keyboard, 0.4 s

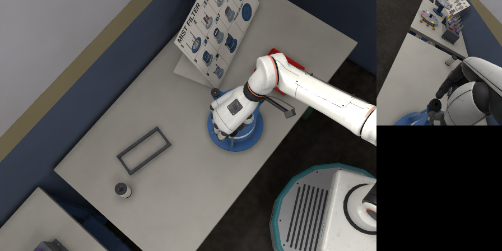R 29 1250 391, -1 100 2, -85 0 -53, 17, tips 21 39 177, 22 94 178, 9 62 105, -14 57 94, -30 55 84. Camera 2308, -9 95 31, 100 9 0

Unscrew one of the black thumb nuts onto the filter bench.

> e17 x1
